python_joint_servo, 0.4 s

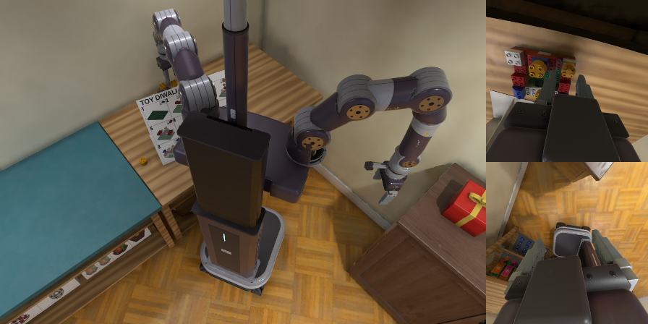R joints 74 33 29 111 0 7 -4, 146 -489 131, 0 0 -100, -94 -34 0, 94. L joints 46 63 18 57 0 42 17, 419 555 104, 0 0 -100, 89 -46 0, 40. Torso joints 780. Base. Camera -558 -217 1148, 51 20 -83, 38 -93 0
right.servo_j([1.295, 0.583, 0.504, 1.929, 0.004, 0.128, -0.077])
right.gripper.move(0.094)
left.servo_j([0.797, 1.103, 0.307, 0.999, 0.001, 0.727, 0.299])
left.gripper.move(0.040)
torso.move(0.780)
base.move(0.000, 0.000, 0.000)

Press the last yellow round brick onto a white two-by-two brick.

right.servo_j([1.295, 0.583, 0.504, 1.929, 0.006, 0.128, -0.078])
left.servo_j([0.950, 0.916, 0.417, 1.203, 0.004, 0.606, -0.074])
left.gripper.move(0.046)
